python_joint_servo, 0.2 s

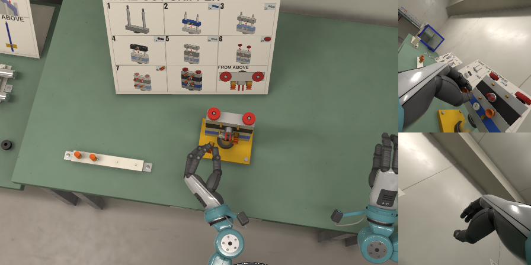R joints 40 49 -88 125 -81 -97 99, 450 -212 1026, 97 -19 -17, 17 -3 99, 33, tips 15 23 124, 21 71 125, 4 71 125. L joints -10 3 -24 110 83 42 -7, 473 167 939, 95 -31 0, -31 -94 -14, 4, tips 15 -36 124, 24 -53 125, 6 -57 125. Torso joints 318. Base. Camera 177 212 1960, 32 -2 -95, -3 -100 1
right.servo_j([0.698, 0.857, -1.543, 2.179, -1.418, -1.690, 1.723])
right.gripper.move(0.033)
right.move_thumb(0.015, 0.023, 0.124)
right.move_index(0.021, 0.071, 0.125)
right.move_middle(0.004, 0.071, 0.125)
left.servo_j([-0.178, 0.045, -0.412, 1.927, 1.448, 0.727, -0.121])
left.gripper.move(0.004)
left.move_thumb(0.015, -0.036, 0.124)
left.move_index(0.024, -0.053, 0.125)
left.move_middle(0.006, -0.057, 0.125)
torso.move(0.318)
base.move(0.000, 0.000, 0.000)

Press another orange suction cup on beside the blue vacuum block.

right.servo_j([0.697, 0.856, -1.543, 2.178, -1.418, -1.690, 1.723])
right.move_thumb(0.015, 0.022, 0.124)
left.servo_j([-0.130, -0.011, -0.501, 1.908, 1.509, 0.900, -0.165])
left.gripper.move(0.000)
left.move_thumb(0.015, -0.049, 0.119)
left.move_index(0.022, -0.048, 0.123)
left.move_middle(0.005, -0.047, 0.121)
